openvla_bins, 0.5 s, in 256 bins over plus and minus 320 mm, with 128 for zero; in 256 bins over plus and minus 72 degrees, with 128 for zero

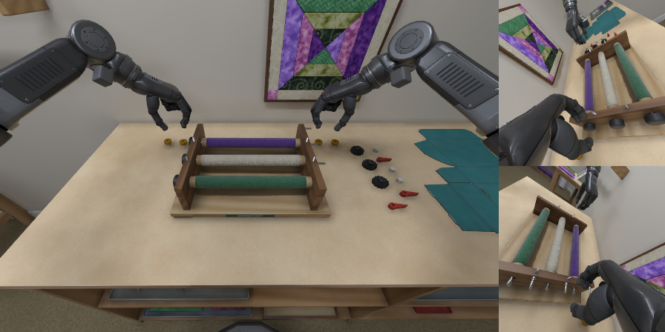R 222 -117 530, 1 70 71, -92 -28 28, 34, tips 15 22 125, 23 72 125, 7 71 125, -10 40 66, -22 39 59. L -212 -118 530, -1 70 71, -92 27 -28, 34, tips 15 -22 124, 24 -72 125, 6 -71 125, -10 -41 66, -21 -39 60. Base. Head 0 36. Camera 462, 0 -71 -70

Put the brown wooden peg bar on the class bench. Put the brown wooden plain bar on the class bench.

113 149 123 128 105 105 91 128 128 128 128 128 128 128 128 128 128 128 128 128 128 128 143 149 123 127 151 151 91 128 128 128 128 128 128 128 128 128 128 128 128 128 128 128 128 128 128 128 128
